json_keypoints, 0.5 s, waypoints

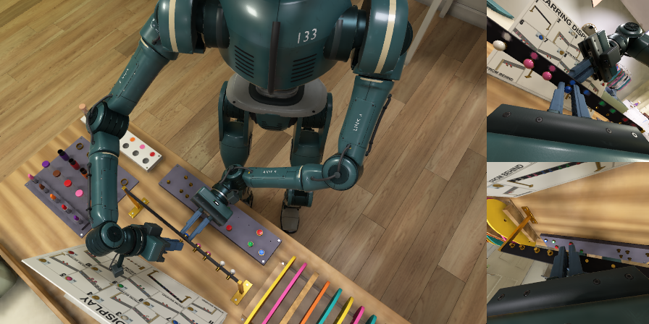R 472 -193 117, -26 54 -80, -43 -81 -40, 6. L 437 -171 115, 88 -48 0, -43 -80 41, 15. Base. Camera 698 47 1037, -47 -10 -88, -17 99 -3
{"right": {"points": [502.8, -257.3, 213.7, 477.2, -182.4, 122.5, 466.1, -203.5, 112.0]}, "left": {"points": [331.2, -114.2, 114.9, 429.2, -185.2, 122.0, 444.2, -157.5, 107.8]}, "base": [0.0, 0.0, 0.000]}

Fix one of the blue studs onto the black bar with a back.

{"right": {"points": [497.8, -254.2, 214.1, 472.2, -179.2, 123.0, 460.9, -200.5, 112.5]}, "left": {"points": [333.4, -114.7, 115.0, 434.5, -179.9, 119.0, 443.2, -163.9, 110.8]}, "base": [0.0, 0.1, 0.000]}
